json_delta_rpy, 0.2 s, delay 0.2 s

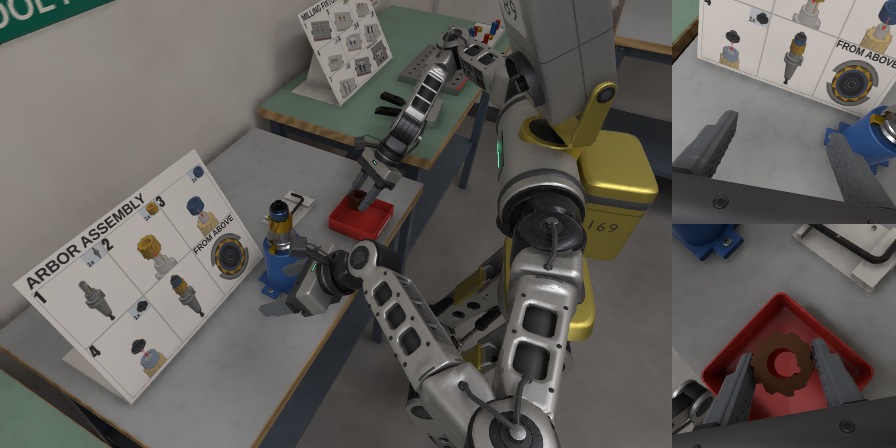R 385 -140 878, 43 35 -83, 63 -77 0, 49. L 444 269 1005, 77 -9 -64, -12 -99 0, 80. Base. Camera 241 727 1642, 16 -70 -70, -97 -23 1

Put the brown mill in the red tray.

{"right": {"position": {"x": -0.8, "y": 1.5, "z": -19.4}, "grip": 0.31}}
